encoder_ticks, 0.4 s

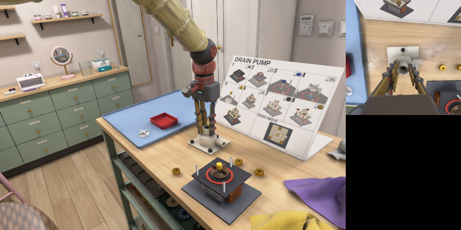R joints -9 38 22 70 0 48 7, 725 117 68, 1 0 -100, 3 -100 0, 30. Torso joints 255. Camera 209 -385 466, 54 73 -42, 77 -63 -11
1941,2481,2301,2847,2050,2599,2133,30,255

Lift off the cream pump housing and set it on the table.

1941,2481,2300,2846,2050,2600,2133,44,255
